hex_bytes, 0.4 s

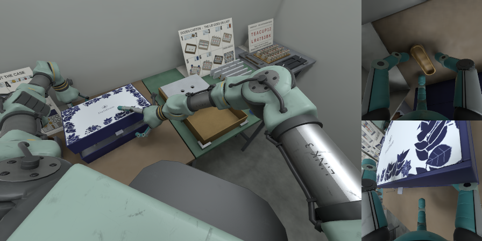R -192 512 378, -78 60 16, 58 80 -13, 116, tips 0 -99 138, 40 28 147, -44 26 147. L -554 585 526, -1 100 2, 70 0 71, 62, tips 0 39 147, 33 -19 146, -34 -19 147. Base. Head 22 52. Camera 606, 0 80 61, 100 0 0

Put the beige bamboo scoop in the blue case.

8008008008008008002F08008008008008008008008008008007F881280080080090C800800800800800800800800800800800800800800
